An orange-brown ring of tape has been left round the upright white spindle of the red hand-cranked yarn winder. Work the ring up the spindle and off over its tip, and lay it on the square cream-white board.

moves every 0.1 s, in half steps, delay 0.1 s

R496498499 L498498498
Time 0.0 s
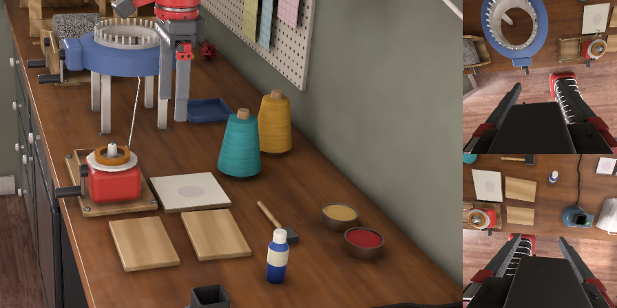C526 R484610517500600500532500405080e440546496 L415592658500600500533500406080e369530640

R496504509500498498500e499498504 L498498498
R490518526503494497500e492494508 Le508498500
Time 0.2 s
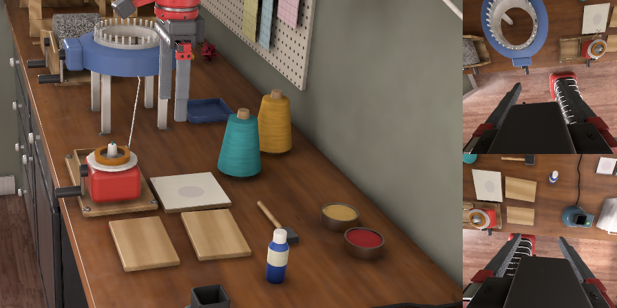C526 R484610517500600500532500405080e440546496 L415592658500600500533500406080e369530641

R483534549506490493500e483504512 Le508498500
R473550572509486490500
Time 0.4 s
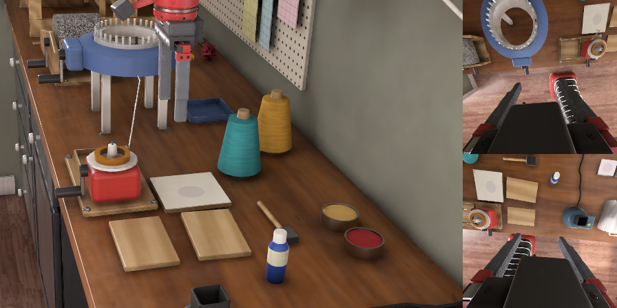C526 R484612519501600501534500406080e439546497 L415592658500600500533500406080e370530641

R465562592511482486500
R457570609514480483500e453562536 L496498499e508498500
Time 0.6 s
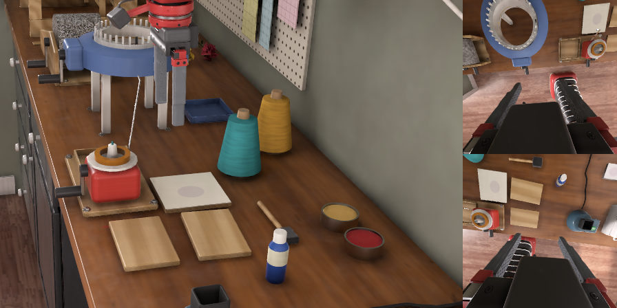C526 R482616525503600503537501407080e437547498 L416592658500600500533500406080e370530641

R461560608512478484500e453576545 Le504498501
R470542586511484486500e457592552
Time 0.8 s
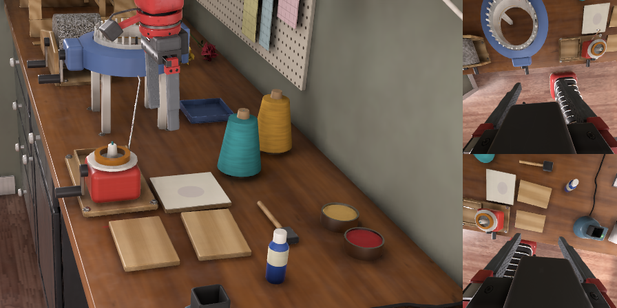C526 R479622533507600506542502409080e434551500 L415592658500600500533500406080e370530641

R480524553e461596555
R483518529e466582552
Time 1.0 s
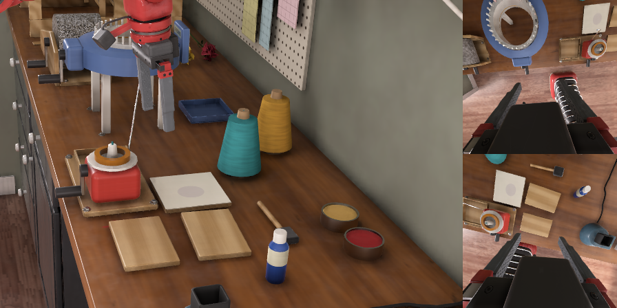C526 R477625541510599509547503412080e430557504 L415592658500600500533500406080e369530641

R484518517505500497500e471566547
R484518517504498499500e476550544
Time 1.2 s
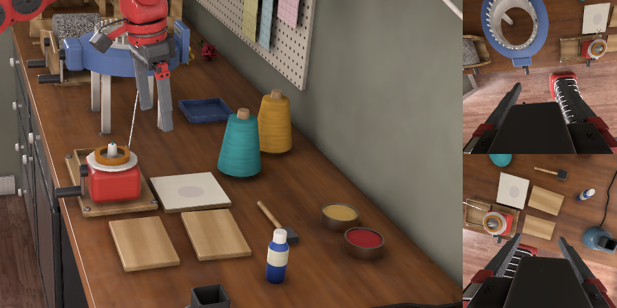C526 R476626543512599510548504412080e427564508 L415592658500600500533500406080e370530641

R485518519503496497500e478540542
R487516522503496497500e479534540
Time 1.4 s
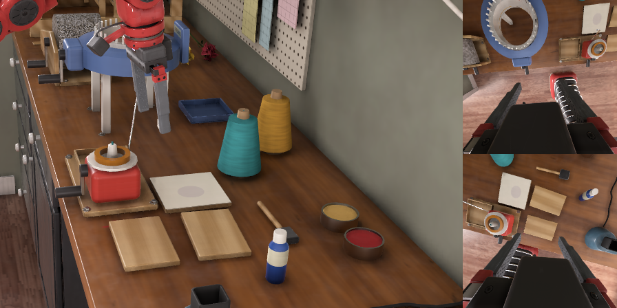C526 R475628544512599512549505413080e425568511 L415592658500600500533500406080e370530641

R484516523503496497500e479530536
R483518531503494495500e473536545
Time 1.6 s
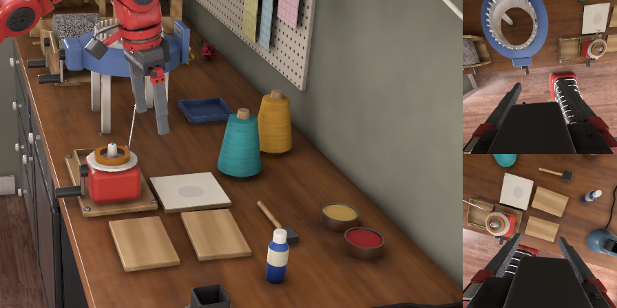C526 R474629546513598513550505413080e423571515 L415592658500600500533500406080e370530641

R471530555506490491500e447552572
R453548580509486486500e418572600
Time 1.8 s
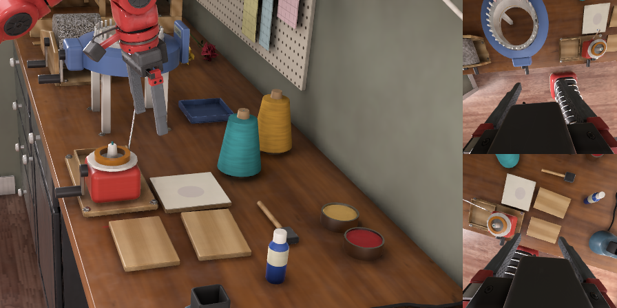C526 R473630549514598514551505414080e421573517 L415592658500600500533500406080e370530641

R437560596513484480500e391584619
R425568602513482478500e375592615
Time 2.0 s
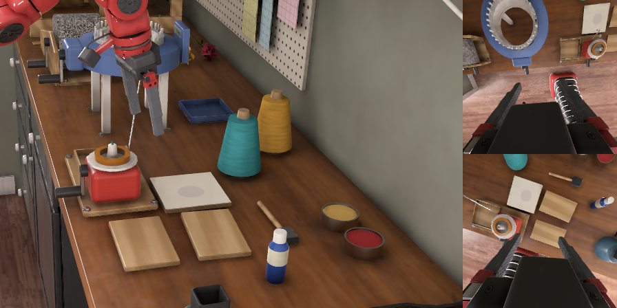C526 R470634555517597518555506417080e416578524 L415592658500600500533500406080e369530641

R419568603514482474500e371596600 Le504494501
R421564597513482472500e371592579 Le504494499
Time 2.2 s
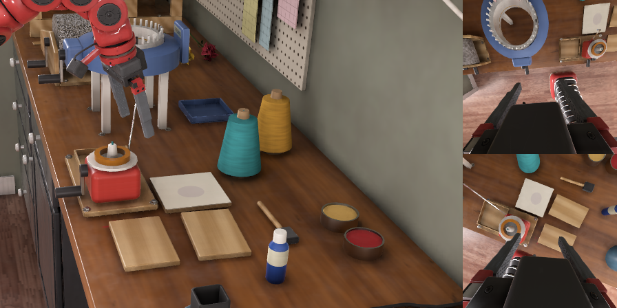C526 R464639564521595523559507420080e406585534 L415592658500600500533500406080e370530641

R421560593511482472500e376588558
R430552582511484472500e389576538
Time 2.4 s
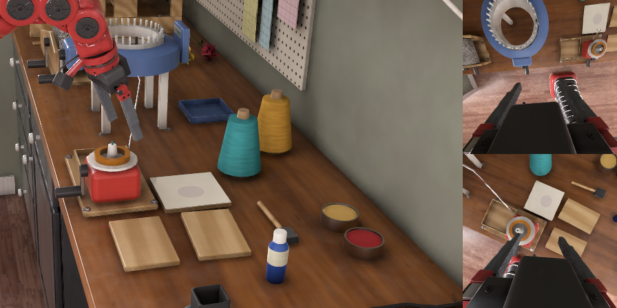C526 R458645572526592528563506423080e396592541 L415592659500600500533500406080e370530641

R442544565509486477500e409560522
R459530544508490483500e434540512
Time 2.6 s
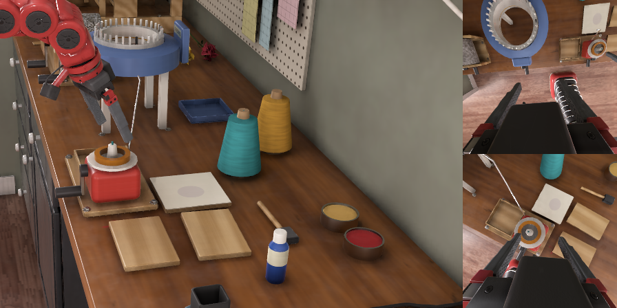C526 R453649578531590532567503426080e387598544 L415592658500600500533500406080e370530640

R474518523e462524504
R488506509501498494500
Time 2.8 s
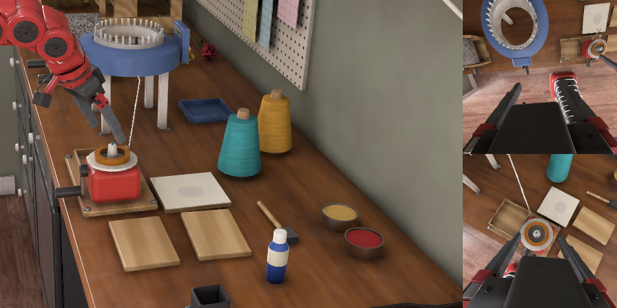C526 R449652582534588534569501428080e380602546 L415592658500600500533500406080e370530640

hold
hold
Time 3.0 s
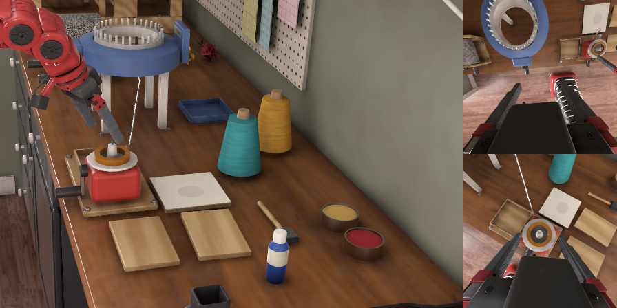C526 R449652583535587535570501428080e378603546 L415592658500600500533500406080e370530640

R498498498
hold
hold
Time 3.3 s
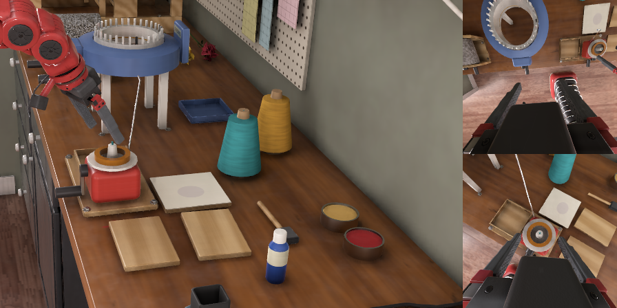C526 R449652583535587535569500428080e378604546 L415592658500600500533500406080e370530640

hold
R499496496
R497496495
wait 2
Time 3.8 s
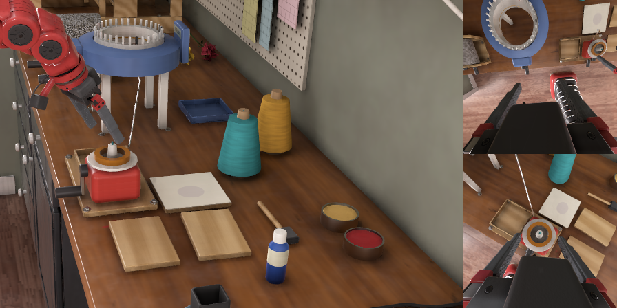C526 R449652583535587534569500428080e378603546 L415592658500600500533500406080e370530640

hold
R502510500
R507524506
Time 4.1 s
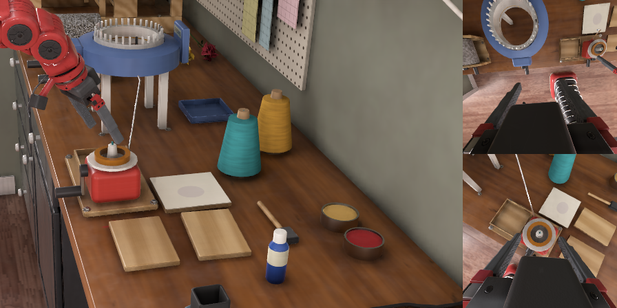C526 R449652583535587534569500428080e377603546 L415592658500600500533500406080e370530640

R511542507
R512552509
